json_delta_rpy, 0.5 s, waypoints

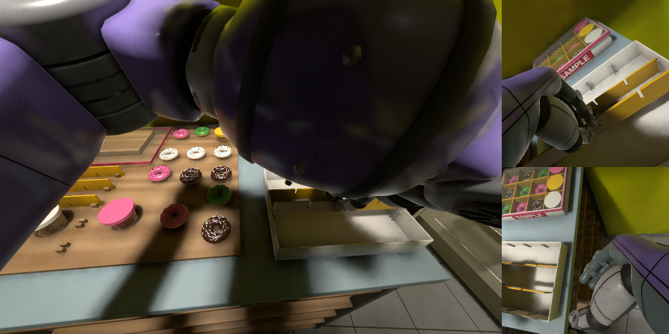R 411 -440 181, -41 68 -61, 81 -3 -59, 39, tips 15 20 124, 21 74 125, 4 74 125, -12 75 122. L 400 -174 73, 6 1 -100, -100 2 -6, 0, tips 15 -41 122, 23 -54 124, 5 -55 124, -10 -43 56. Base. Camera 222 -6 318, 76 -5 -65, -7 -100 0

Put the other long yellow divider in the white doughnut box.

{"right": {"position": {"x": -0.1, "y": 0.3, "z": 0.2}, "thumb": {"thumb_x": 0.1, "thumb_y": 0.0, "thumb_z": 0.1}, "index": {"index_x": 0.0, "index_y": 0.2, "index_z": 0.0}, "middle": {"middle_x": 0.0, "middle_y": -0.1, "middle_z": 0.2}}, "left": {"position": {"x": 0.0, "y": -0.2, "z": -7.1}, "rotation": {"roll": -0.1, "pitch": 0.0, "yaw": 0.0}, "thumb": {"thumb_x": 0.3, "thumb_y": -10.1, "thumb_z": -4.0}, "index": {"index_x": -0.7, "index_y": 5.9, "index_z": -2.3}, "middle": {"middle_x": 0.3, "middle_y": 5.4, "middle_z": -3.0}, "ring": {"ring_x": 0.0, "ring_y": 0.8, "ring_z": 0.5}}, "base": {"forward": -0.2, "left": 0.2, "turn_left": 0.0}}
